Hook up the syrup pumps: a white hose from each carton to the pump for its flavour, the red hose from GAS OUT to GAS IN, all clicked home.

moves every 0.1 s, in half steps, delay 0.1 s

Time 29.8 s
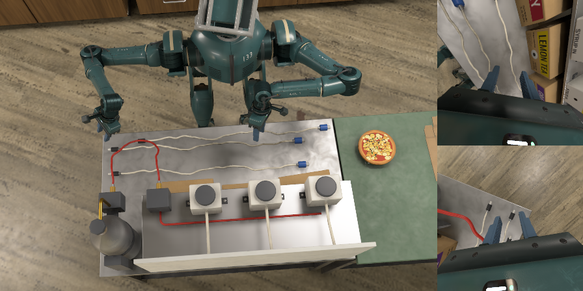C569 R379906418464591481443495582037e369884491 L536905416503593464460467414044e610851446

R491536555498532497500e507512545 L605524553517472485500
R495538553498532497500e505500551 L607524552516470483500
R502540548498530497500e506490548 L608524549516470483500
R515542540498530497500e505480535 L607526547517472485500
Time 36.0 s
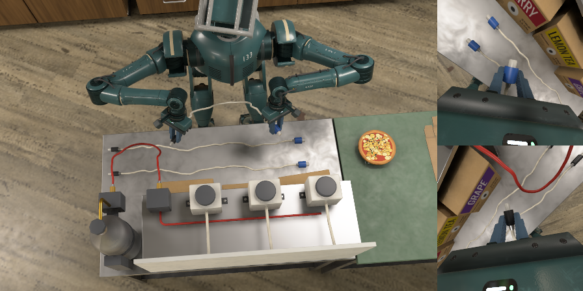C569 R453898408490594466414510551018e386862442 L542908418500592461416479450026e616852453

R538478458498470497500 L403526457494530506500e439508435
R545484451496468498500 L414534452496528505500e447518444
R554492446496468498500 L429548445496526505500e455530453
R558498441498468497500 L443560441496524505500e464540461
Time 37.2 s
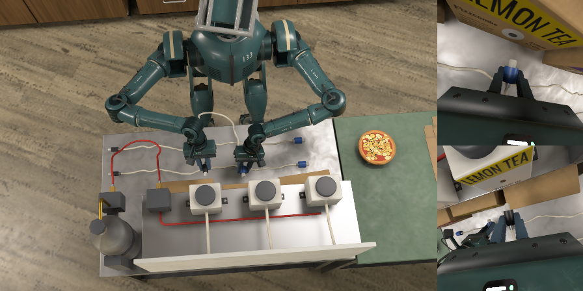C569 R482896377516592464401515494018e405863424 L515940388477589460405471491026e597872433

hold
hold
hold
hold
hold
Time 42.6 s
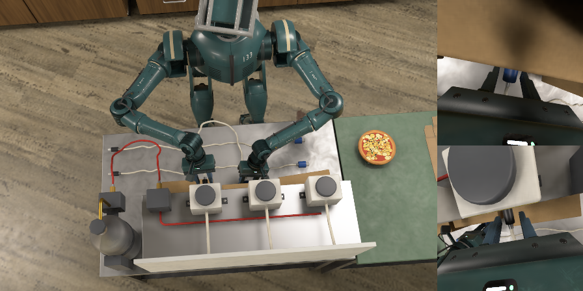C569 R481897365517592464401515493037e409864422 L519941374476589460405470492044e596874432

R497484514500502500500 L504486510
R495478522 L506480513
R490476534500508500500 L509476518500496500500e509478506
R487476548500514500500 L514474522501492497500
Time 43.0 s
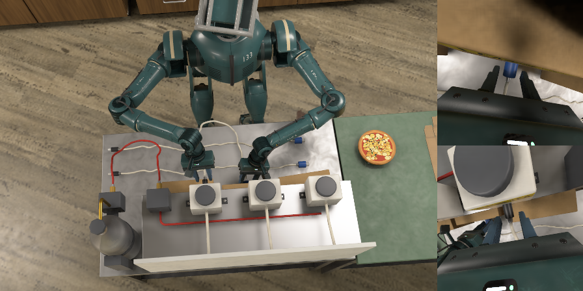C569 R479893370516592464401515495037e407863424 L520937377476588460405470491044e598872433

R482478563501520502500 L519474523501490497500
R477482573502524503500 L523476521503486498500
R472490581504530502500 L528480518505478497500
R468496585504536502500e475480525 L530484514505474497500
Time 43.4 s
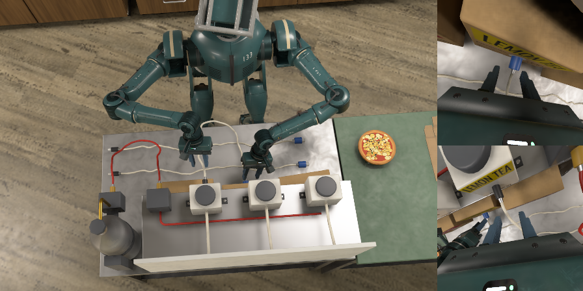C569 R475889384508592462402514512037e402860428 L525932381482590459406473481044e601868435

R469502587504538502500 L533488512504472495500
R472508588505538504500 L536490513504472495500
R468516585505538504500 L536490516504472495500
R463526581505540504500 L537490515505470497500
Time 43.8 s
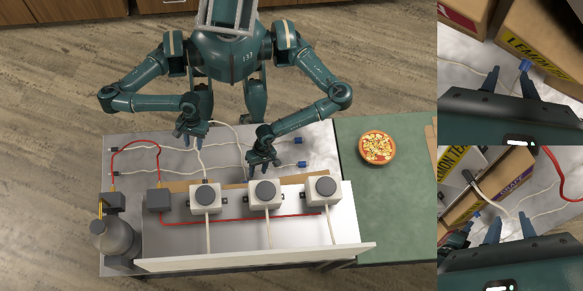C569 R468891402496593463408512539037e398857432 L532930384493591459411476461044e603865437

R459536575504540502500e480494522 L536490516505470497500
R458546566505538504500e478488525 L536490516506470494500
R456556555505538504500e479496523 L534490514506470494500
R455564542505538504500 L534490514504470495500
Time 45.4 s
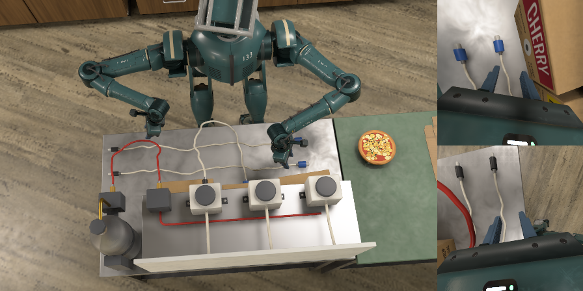C569 R413929428463593496490501600037e370877472 L564928395531594484471494405044e610861443

R402514502501516502500 L544516506505470497500
R403510484501510502500 L541516505505472497500
R414508466 L539514506504474495500
R425508455 L537512510504476495500
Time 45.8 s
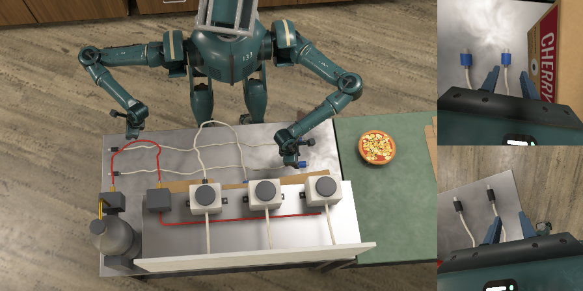C569 R393932426463593500499500600037e369879486 L573932397536593494491498400044e612863444

R440508452 L527510509502478496500
R451506459 L521510508503482498500
R466502472 L515508505502490499500
R480500482 L510504501502494499500
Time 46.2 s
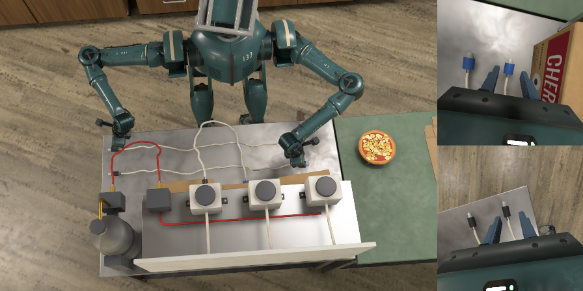C569 R383933418463593500499500600037e369879485 L578934398537593501504500400044e613864445

hold
R498500497
L500500500
R500500500
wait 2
R501500502
hold
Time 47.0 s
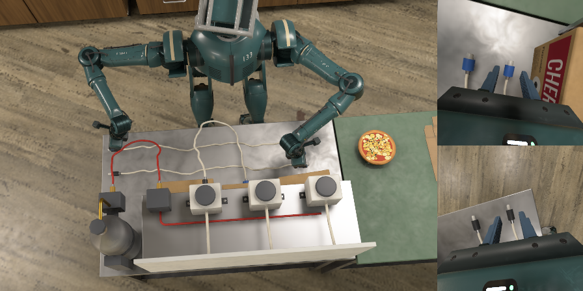C569 R382933417462593499499500600037e369879485 L578934398538593502505500400044e613864445

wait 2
L500508500
L502516499
L502530499
L500542500
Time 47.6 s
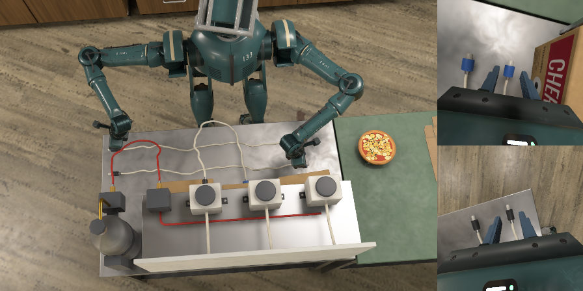C569 R382933417462593499499500600037e369879485 L579935398538593502505500400044e613865445

L500550500
L502548499498498501500e496518493
L502540499e497514495
L500530500e498512497
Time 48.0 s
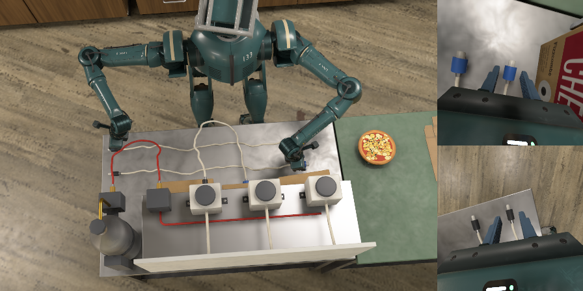C569 R382933417462593499499500600037e369878485 L579946398538593502506500400044e612870443

L500518500e499508498
L500508500e500500500
hold
hold
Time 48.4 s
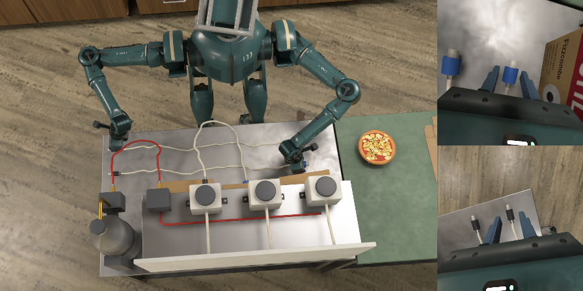C569 R382933417462593499499500600037e369879485 L579949398537593502506499400044e612871443

hold
L500500500500500500460
L500500500500500500460
L500500500500500500460
hold
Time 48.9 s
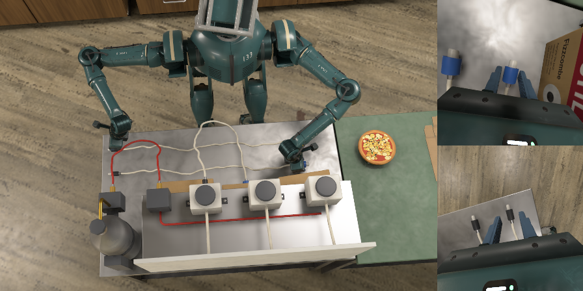C569 R382933417462593499499500600037e369879485 L579949398537593501506499400027e612871443

hold
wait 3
L507498500
L514496501
L526496500
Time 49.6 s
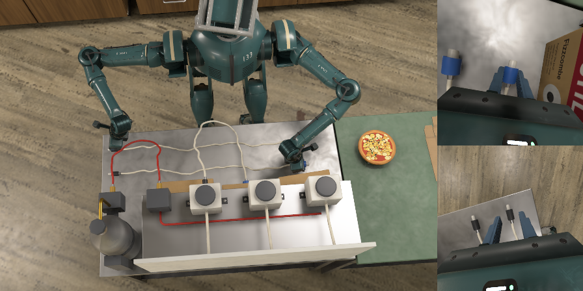C569 R382933417462593499499500600037e369879485 L580949398537593502506499400026e613871444

L533498501
L529500501
L519502500
L507502500
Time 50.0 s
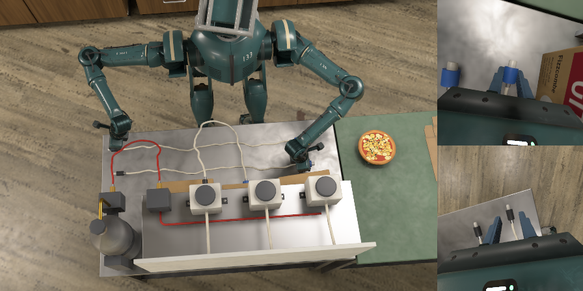C569 R382933417462593499499500600037e369879485 L585949398537593502506499400026e616871447

L503502501
hold
hold
L500500500500500500518
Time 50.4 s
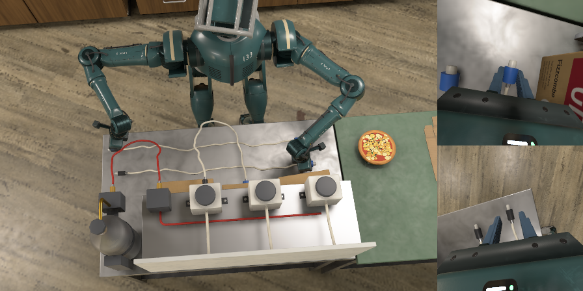C569 R382933417462593499499500600037e369879485 L586949398537593502506499400026e616871447

hold
hold
hold
hold
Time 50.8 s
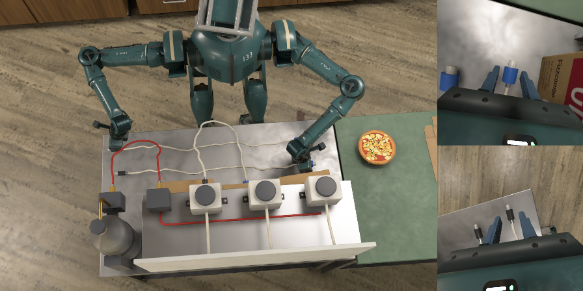C569 R382933417462593499499500600037e369879485 L586949398537593502506499400044e616871447

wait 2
L500496500
L498488501
L498478501
L499472506
L494466518
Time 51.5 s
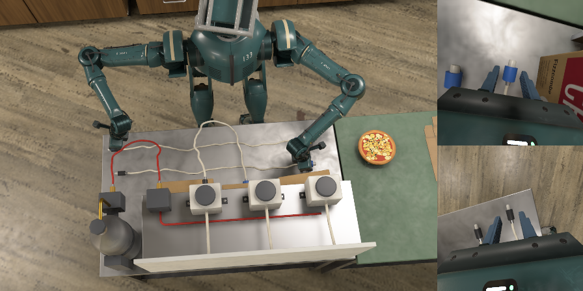C569 R382933417462593499499500600037e369879485 L586945399537593501505499400044e617869448

L489462532
L481462549
L475466562e512476519
L475472570e512482519
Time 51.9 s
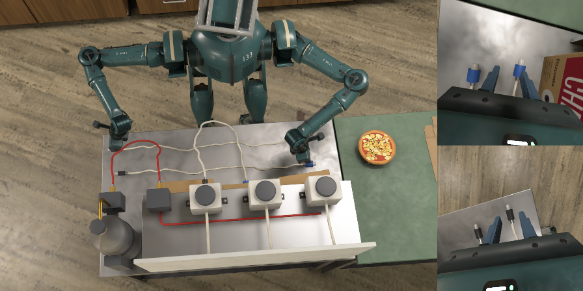C569 R382933417462593499499500600037e369879485 L582937408537593501505499400044e619865452

L477478573502500499500e510488517
L479486565
L480490552
L484494536
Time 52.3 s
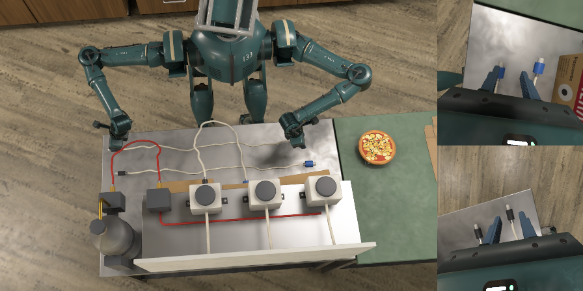C569 R382933417462593499499500600037e369879485 L577934421538593501505499400044e621864455

L490496522
hold
L499500503
hold
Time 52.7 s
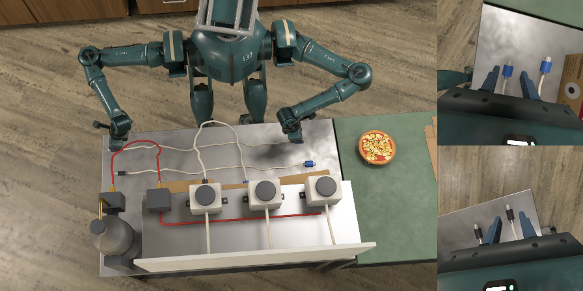C569 R382933417462593499499500600037e369879485 L576933424538593502505500400044e622864455

hold
R500508500 L500508500
R497516499 L501518502500502500500
R494532499500498500500 L501534502
R493542497 L499546503
R493548497500498500500 L498550501
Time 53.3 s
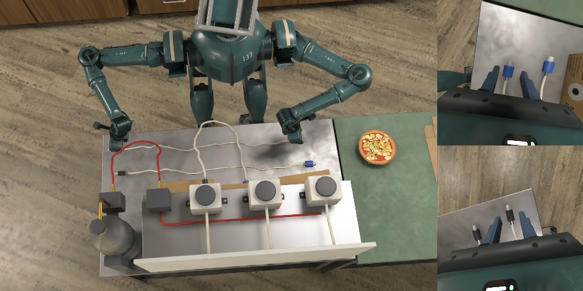C569 R381938417462593499498500600037e369879484 L576938425538593501505500400044e621867454

R493546497500498500500 L498548501
R496538500 L498540501501500502500e491512489
R499526498500498500500 L500528500e493506493
R499516498 L501516497
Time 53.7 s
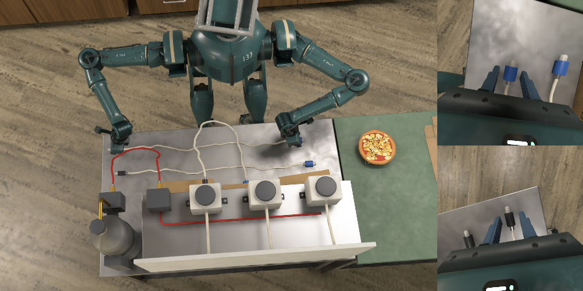C569 R380947416462593499497500600037e369879483 L576947425537593502505501400044e620870452

R501510497 L502510499
hold
R500502500 L501502502
hold
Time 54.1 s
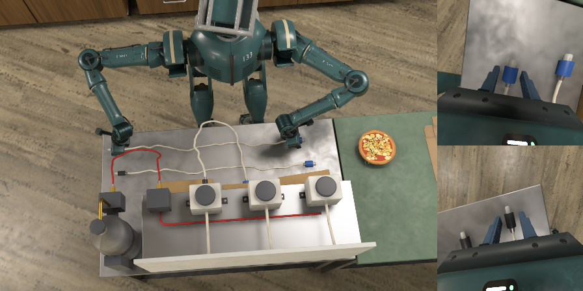C569 R380949416462593499496500600037e369879482 L576949425537593502505500400044e620870452

R501500502500500500463 L501502502500500500460
L500502500500500500460
L501502502502500499460
L500502500
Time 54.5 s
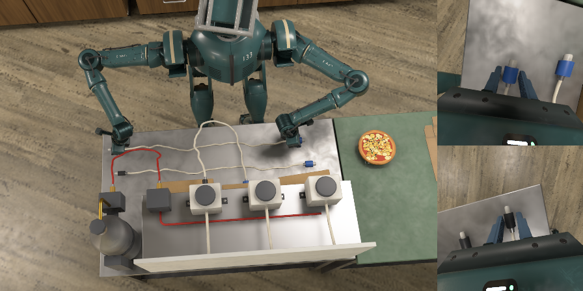C569 R380949416462593498496500600019e369879482 L576949425537593502504500400028e620870452

hold
hold
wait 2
R503496505 L500496500500502500500
R507490512500498500500 L499488503500504500500
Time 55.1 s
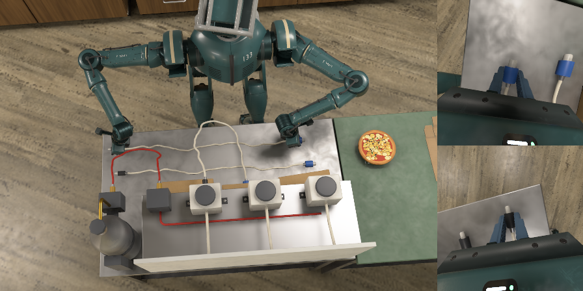C569 R380949416462593499496500600018e369879482 L576949425538593502504500400026e620870452

R517482520499496498500 L499474503498506501500
R529478524499494498500 L499462503498510501500
R546468526499492498500e503508520 L496448505500516500500
R563460522498488497500 L495438508500520500500
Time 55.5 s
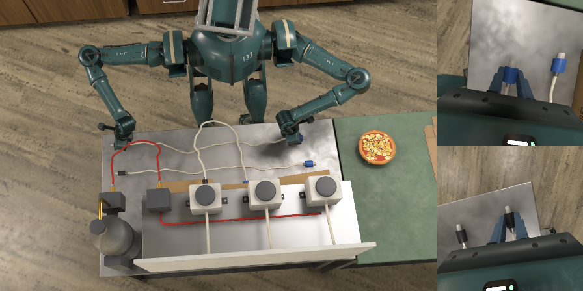C569 R386944421463593496492501600018e369879487 L576942426537593498497500400026e622867454

R577458518498486497500 L495428510500522500500
R586458513498482497500 L494422513500524500500
R594456501497480495500 L494422513500526500500e510462527
R600452490494478494500 L491426512500528500500e509462525
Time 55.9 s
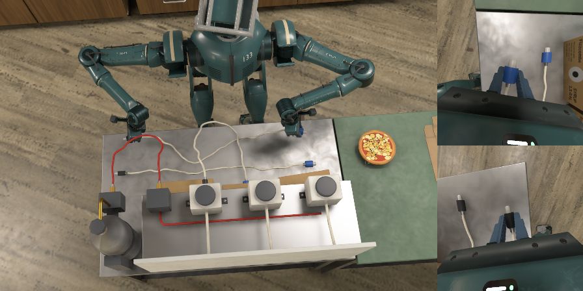C569 R403934424467594490480504598018e369879483 L574926428536593492479499402026e624860460

R605452480494474494500 L490434511498528501500
R607454472497472495500 L491440512498528501500
R606452470496472493500e530466399 L490444511501528502500
R602446475496472493500 L489446509501528502500
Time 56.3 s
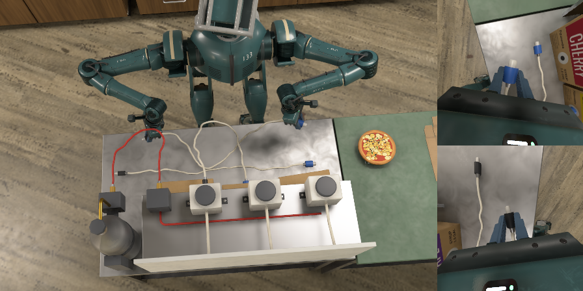C569 R425924419473594481462508592018e373874463 L572913431533593484459498409026e625855465

R594438482493470493500 L491454508500526500500
R589434488495468491500 L491462505498526501500
R583430501495468491500 L493472500498524501500
R578426513494466494500 L493480497498524501500
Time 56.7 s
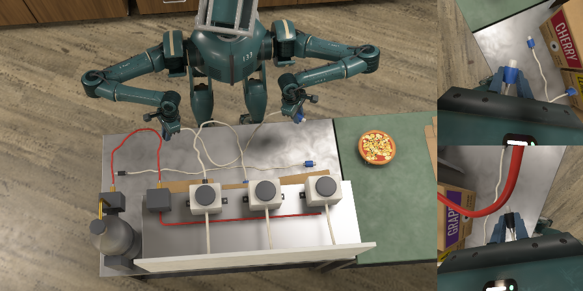C569 R444911417483594472443514581018e380865449 L570904432529593477443497418026e626853468

R573420523493466493500 L497492495500522500500
R567414529495466491500 L498500492501520502500
R564412536495466491500e528444488 L498506489501520502500
R562412539496466493500e530440491 L498506489498520501500
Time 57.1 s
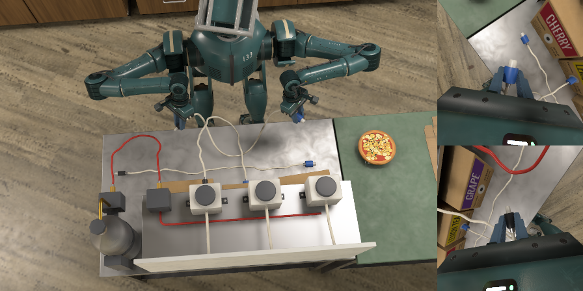C569 R457895422494594465428520566018e385858445 L570903431525593474432497426026e627854470

R562416539495466491500 L498508489498520501500
R565426537495466491500 L498508489498520501500
R576444528495466491500 L498506489500518500500
R588462521493466493500 L498506489500518500500
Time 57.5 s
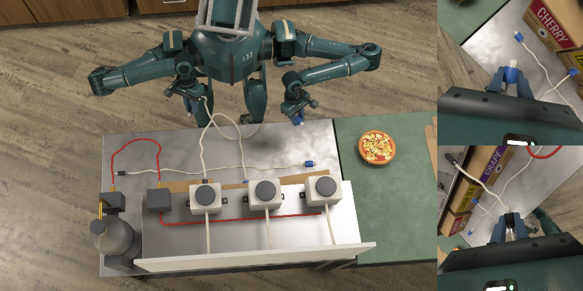C569 R472878431510592461414527543018e395844441 L569905428520593469421496438026e629857472

R599478512493466493500e564464463 L497506488498520501500
R606490505495464491500e570470461 L497508488499520503500
R607504495495466491500e573484458 L496514486499520503500
R603512481495470491500e569500455 L496522482500520500500
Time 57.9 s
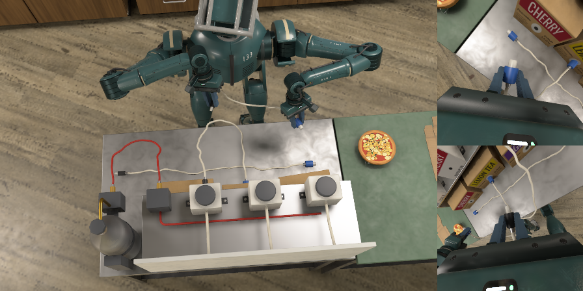C569 R494875433524589461408533519018e410838433 L569907426515593466414495450026e631859473

R592518462496476493500e561512458 L497532476500518500500
R581522445497480495500e551520461 L497540472500518500500
R573528427497484495500 L496550463498518501500
R567532414498490497500 L493556455498518501500e497518483
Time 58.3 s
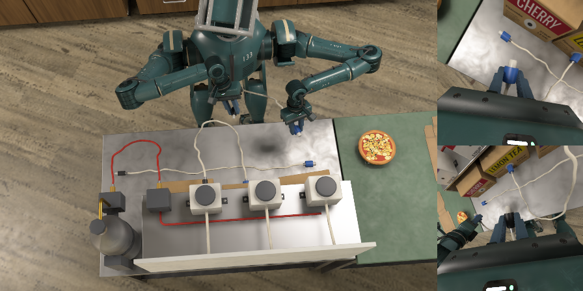C569 R512879423533587464407536504018e422841424 L568915420510593464408495462026e631863472

R560536407498492497500 L495560449498518501500e496516482
R553536404498494497500 L498560447498518501500
R548538402496494498500 L499560449498516501500
R548542402497494499500 L500558451500514500500
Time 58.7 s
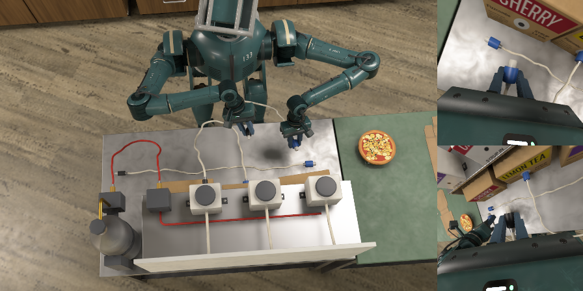C569 R524887404536586465407538498018e430849418 L568928409505593463404495474026e629867467

R547540408499494498500 L502556450500512500500
R545534416499496498500 L505550450498510501500
R537528430496498498500 L503542458498508501500
R526522444497498499500 L503532470500506500500
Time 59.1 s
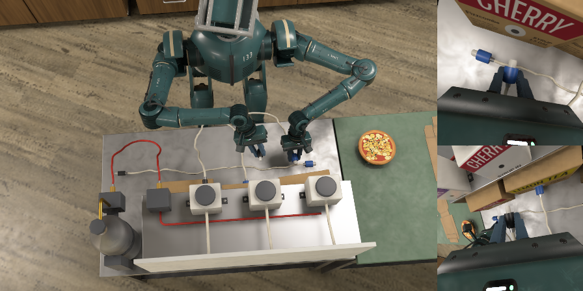C569 R534894388538586465408538494018e439855415 L568939399502593462402495481026e627871462

R515514460 L500520481500504500500
R508508474 L500510488
R504504488499500498500 L500504493
hold
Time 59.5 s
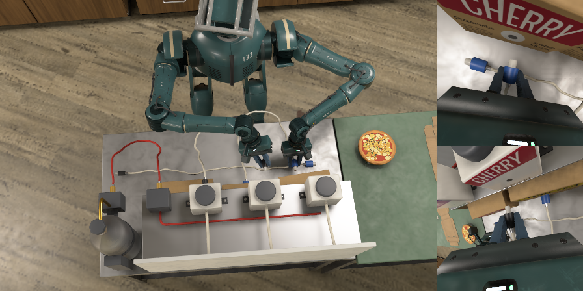C569 R536896382539585465408539493018e442858414 L569942396501593462402495483026e626872460

hold
hold
hold
hold
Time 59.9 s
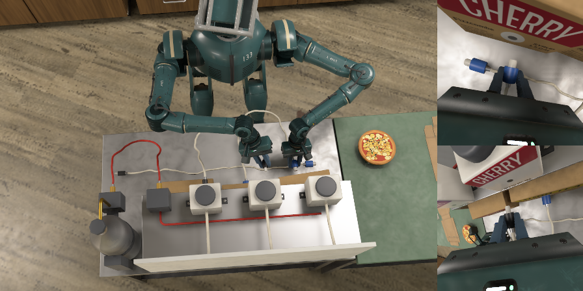C569 R536896382539585465408539493018e442858414 L569942396501593462402495483026e626872460

hold
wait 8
R496500493 L502498496
R493500485 L505498490503500501500e498492497
R490500473 L511496479e498490497
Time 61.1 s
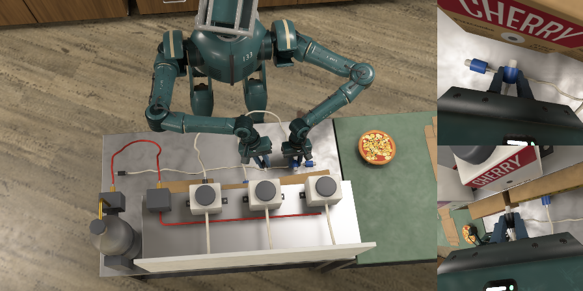C569 R536896381539585465408539493018e441858414 L569942395501593462402495483026e626872460

R488502465 L515496472503500501500
R488502465 L513498471504502500500
R490500469 L509498473
R494500478 L506498482
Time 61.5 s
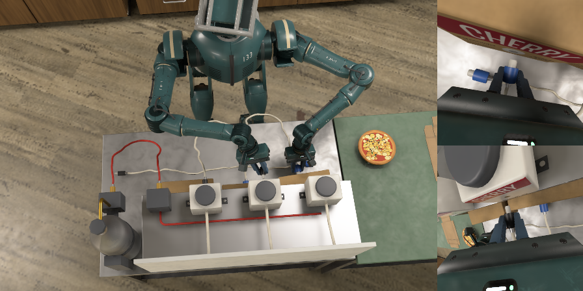C569 R534896373539585465408539493018e441860413 L572941389501594465401495484026e625871458

R498500485 L503498489
hold
hold
hold
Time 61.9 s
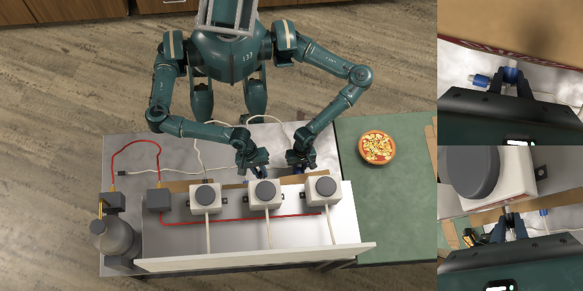C569 R533896371539585465408539493018e441860413 L572941388501594465401495484026e624871458

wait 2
R502502499 L503502501
L503504501
R500502496 L503504498501500502500
R498500492 L504502491
R499498487 L504500483
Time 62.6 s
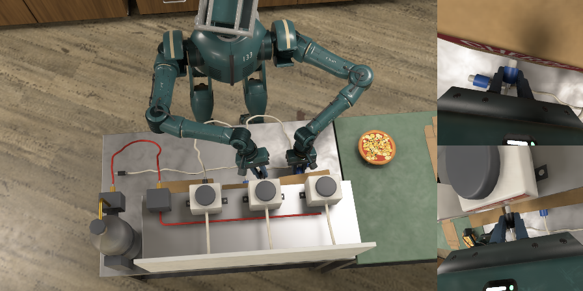C569 R533897371539585465408539493018e441860413 L573941388500594465401494484026e625871458

R501498483 L505500481
R501498478 L506500480
R499498475 L507502477499498498500
R500498477 L507502477
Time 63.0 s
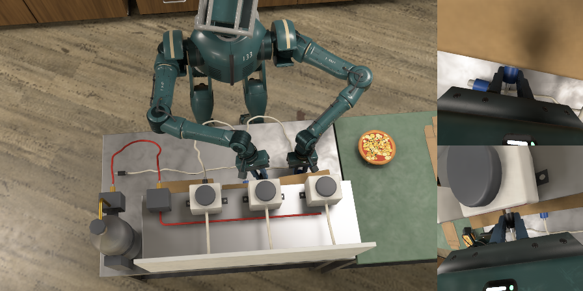C569 R534897368539586466408539493018e443861413 L573941385500594466401494484026e623872456

R500500477 L507502477
R500500477 L506502480
hold
hold
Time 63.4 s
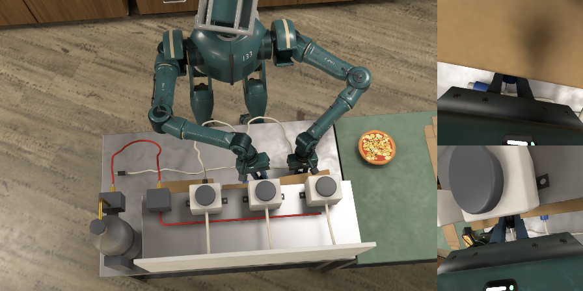C569 R534897367539586466408539493018e444861413 L573941384500594466401495484026e623872455

R499498487 L504502488
R498498489 L504502491
R499498494 L502500496
R501500497 L504500502
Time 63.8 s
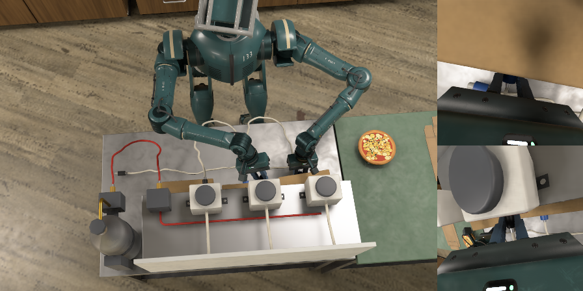C569 R534897367539586466408539493018e443861413 L573941384500594466401495484026e623872455

R500498500 L501500506
R498498501 L501500509
R498498501
hold
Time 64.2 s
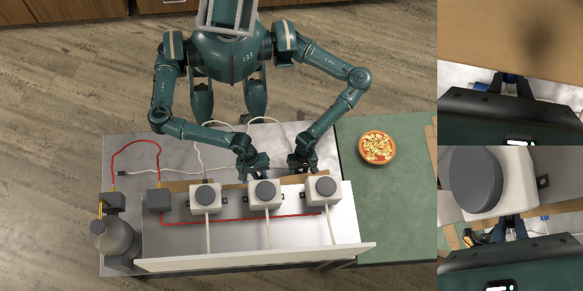C569 R534897367539585465408539493018e443861413 L573941384500593464401494484026e624872456

hold
L501500506
R500498500 L502500503
R499498498 L502502499
R501498497 L503502493e493490493
Re501494502 L504502491e496492493
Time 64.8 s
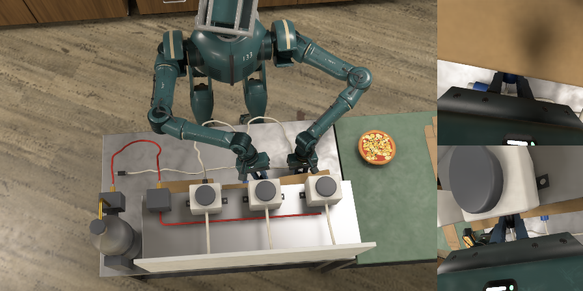C569 R534897367539585465408539493018e443861413 L573941384500594465401494484026e623871456

R501500497 L503502489
hold
hold
L503502486
